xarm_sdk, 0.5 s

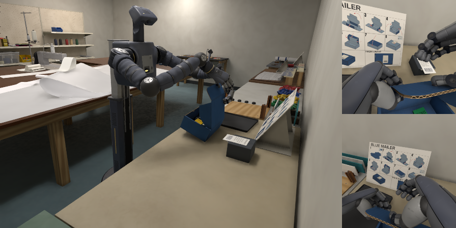R 618 3 1082, 2 57 -82, 100 -3 1, 41, tips 16 22 124, 21 78 126, 4 78 125, -12 78 121, -28 80 109. L 617 38 996, -11 -74 -66, -99 3 13, 3, tips 12 -36 124, 21 -52 123, 4 -55 125, -12 -58 121, -29 -57 110. Base. Camera 890 -1236 1347, -41 85 -34, 90 44 3
right.set_servo_cartesian([617.9, 2.6, 1082.1, 179.6, -35.0, 88.3])
right.set_gripper_position(364)
right.move_thumb(15.7, 21.9, 123.8)
right.move_index(20.9, 77.7, 125.7)
right.move_middle(4.1, 78.2, 125.4)
right.move_ring(-12.2, 77.9, 121.5)
right.move_little(-27.6, 80.2, 109.3)
left.set_servo_cartesian([617.1, 38.1, 995.9, 168.8, -47.4, -83.6])
left.set_gripper_position(23)
left.move_thumb(12.0, -36.2, 123.7)
left.move_index(20.8, -52.1, 122.8)
left.move_middle(3.7, -55.5, 124.8)
left.move_ring(-12.4, -58.2, 120.6)
left.move_little(-28.7, -57.2, 109.7)
base.move(0.0, 0.0, 0.0)

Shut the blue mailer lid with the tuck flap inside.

right.set_servo_cartesian([586.1, 4.9, 1028.6, 179.9, -34.9, 88.4])
right.set_gripper_position(492)
right.move_thumb(14.0, 6.7, 124.4)
right.move_middle(4.1, 78.3, 125.6)
right.move_ring(-13.0, 78.7, 121.8)
right.move_little(-27.6, 80.3, 109.4)
left.set_servo_cartesian([619.7, 39.1, 992.7, 168.4, -47.4, -82.8])
left.set_gripper_position(0)
left.move_thumb(15.2, -72.6, 104.8)
left.move_index(20.5, -46.4, 120.2)
left.move_middle(4.6, -44.7, 119.6)
left.move_ring(-12.0, -54.0, 119.2)
left.move_little(-26.6, -53.6, 108.6)
